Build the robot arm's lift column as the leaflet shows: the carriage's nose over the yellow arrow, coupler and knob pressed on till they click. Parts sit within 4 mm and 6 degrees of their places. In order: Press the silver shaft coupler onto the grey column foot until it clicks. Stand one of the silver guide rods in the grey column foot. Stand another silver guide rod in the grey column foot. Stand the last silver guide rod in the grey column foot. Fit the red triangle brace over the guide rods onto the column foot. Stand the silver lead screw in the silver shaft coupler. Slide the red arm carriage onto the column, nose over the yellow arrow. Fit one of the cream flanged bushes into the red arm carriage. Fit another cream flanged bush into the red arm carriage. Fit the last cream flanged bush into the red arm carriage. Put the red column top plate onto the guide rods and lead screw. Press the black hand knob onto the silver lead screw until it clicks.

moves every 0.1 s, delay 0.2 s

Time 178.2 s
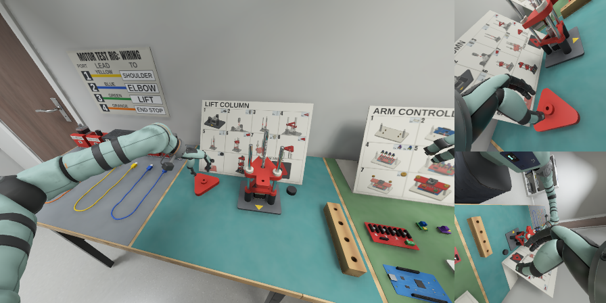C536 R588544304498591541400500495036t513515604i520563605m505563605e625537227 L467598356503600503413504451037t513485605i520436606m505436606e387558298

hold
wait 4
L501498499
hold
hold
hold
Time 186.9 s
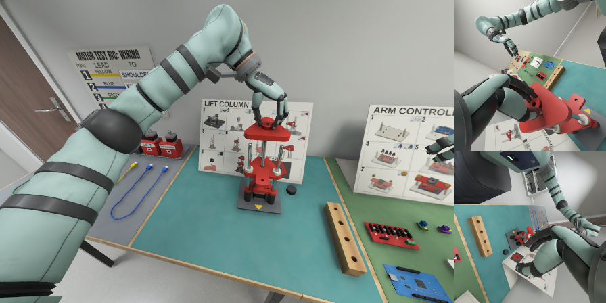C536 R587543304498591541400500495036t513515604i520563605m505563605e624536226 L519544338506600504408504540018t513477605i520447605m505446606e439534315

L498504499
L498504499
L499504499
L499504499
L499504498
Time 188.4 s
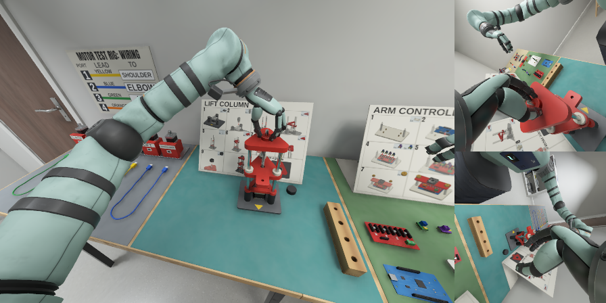C536 R588543304498591541400500495036t513515604i520563605m505563605e624536227 L519551338506600504408504540018t513477605i520447605m505446606e437539317

hold
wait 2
L499499500t500493498i499504499m500504498
Lt500501500i500499500m500499500
hold
Lt500501500i500498500m500498500
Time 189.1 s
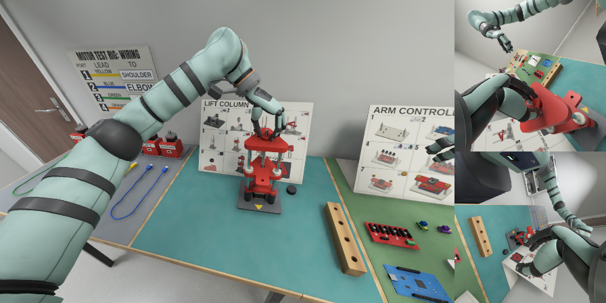C536 R588543304498591541400500495036t513515604i520563605m505563605e624536226 L519551338506600504408504540019t512478605i520447605m505445606e438539316

Lt500502500i500498500m500498500
Lt500503500i500497500m500497500
Lt500509500i500491500m500492500
Lt500514500i500487500m500489500
Lt501514499i500490500
Lt501511499
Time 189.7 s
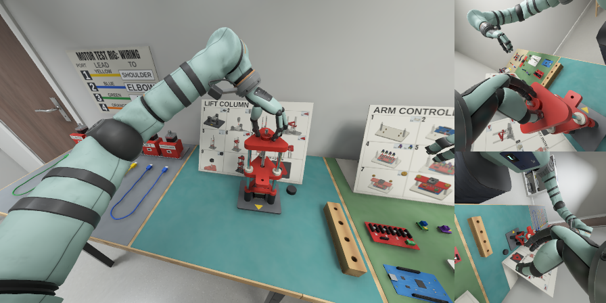C536 R587543304498591541400500495036t513515604i520563605m505563605e624536227 L519551338506600504408504540038t512487605i520437606m505436606e438539317

Lt500503500
Lt500497500
Lt500495501
Lt500495500
hold
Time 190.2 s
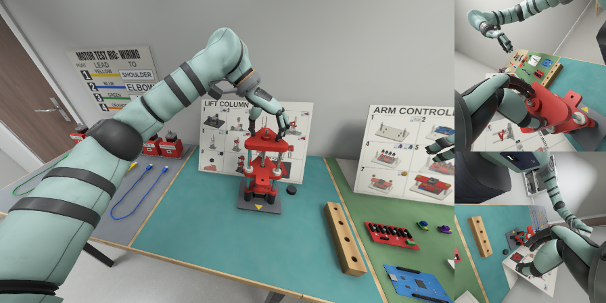C536 R587543304498591541400500495036t513515604i520563605m505563605e624536226 L519551338506600504408504540049t513493604i520432606m505431606e438539316

hold
hold
hold
R493505504499502500500t500496500i500505500m500505500 L498489498
R487513510497504501500t500495500 L497479499
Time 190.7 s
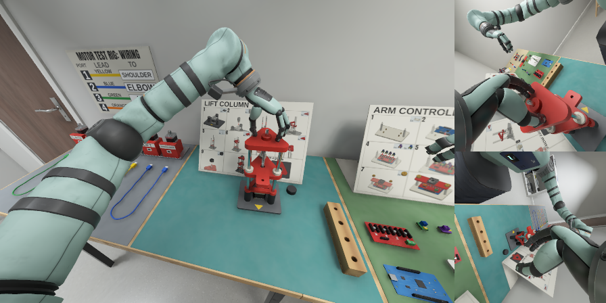C536 R588543304498591541400500495036t513515604i520563605m505563605e624536227 L519551338506600504408504540046t513490604i520432606m505431606e438539316

R481522516494506501500 L491471501500498500500
R476528522493508501500 L482467503500494500500
R472531525493510501500 L468473505500489500500
R470532526492510502500 L455482507500486500500
R470533526492510502500 L450487508500484501500
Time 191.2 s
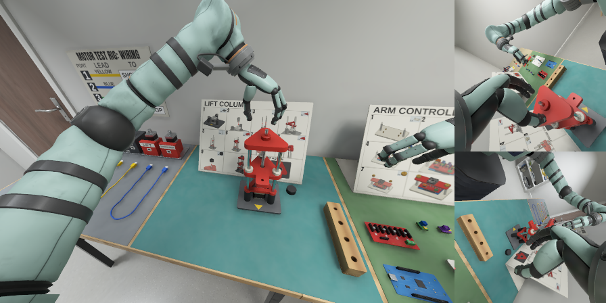C536 R577557314501595531400498509045t513510604i520568605m505568605e623543238 L511538340505600505405503531046t513490604i520432606m505431606e433531315

R470534526492511502500 L450489508500484501500
R471534525492511502500 L452492507500484501500
R472534525492510501500 L452497508500484501500
R472533526493510501500 L452501508500484501500
R471533526493511502500 L451504508499483501500
